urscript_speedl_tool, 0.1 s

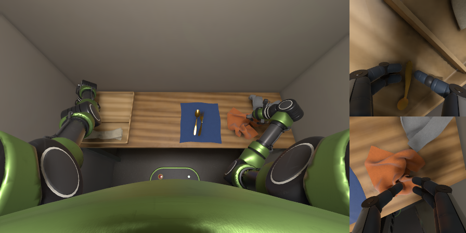R 460 790 328, 21 97 14, 95 -17 -28, 18, tips 0 -19 145, 12 17 147, -12 17 147. L -551 911 432, -6 100 -5, -84 -8 -54, 22, tips 0 20 129, 12 -19 130, -12 -19 130. Base. Head 0 66. Camera 918, 0 91 41, 100 0 0

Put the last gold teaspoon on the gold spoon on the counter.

speedl(in_tool([0.000, 0.000, 0.000, 0.00, 0.00, 0.00]), a=5) # right
rq_move(218) # right
set_thumb([0.000, 0.000, 0.000]) # right
set_index([0.000, 0.000, 0.000]) # right
set_middle([0.000, 0.000, 0.000]) # right
speedl(in_tool([-0.008, 0.000, 0.001, 0.00, -0.01, 0.13]), a=5) # left
rq_move(211) # left
set_thumb([0.000, 0.000, 0.000]) # left
set_index([0.000, 0.000, 0.000]) # left
set_middle([0.000, 0.000, 0.000]) # left
set_base([0.000, 0.000, 0.00])
set_head([0.00, 0.00])
